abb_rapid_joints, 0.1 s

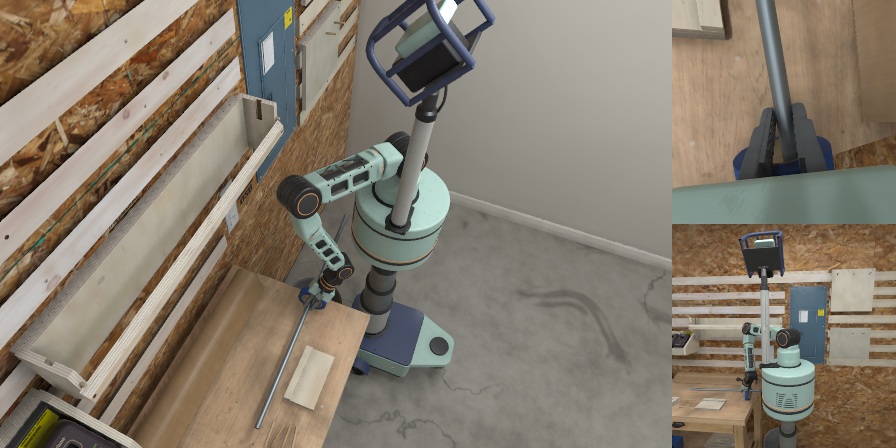R joints -54 80 16 124 15 -64 121, 204 410 75, 36 51 -78, 90 4 44, 17. Torso joints 480. Camera -110 1159 1642, 18 -59 -79, -93 -36 5
MoveAbsJ [-53.6,79.6,15.7,124.1,14.5,-63.8,120.5], vmax, fine, tool0;
g_MoveTo 17.3;
Set_torso [480.2];

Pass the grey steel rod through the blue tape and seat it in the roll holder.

MoveAbsJ [-51.3,74.1,15.0,125.3,13.6,-58.9,120.2], vmax, fine, tool0;
g_MoveTo 0.0;
